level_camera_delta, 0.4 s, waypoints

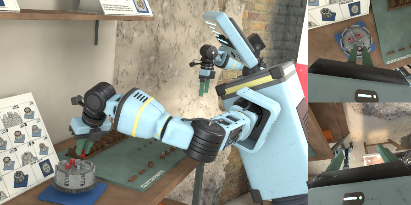R 292 411 2008, 0 100 0, 35 0 94, 100. L -180 450 1158, -25 90 34, 80 0 60, 16. Base. Camera 602, 2 24 97, 100 -9 0

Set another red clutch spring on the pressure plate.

R500500500 L494514490500500500485 B500500500
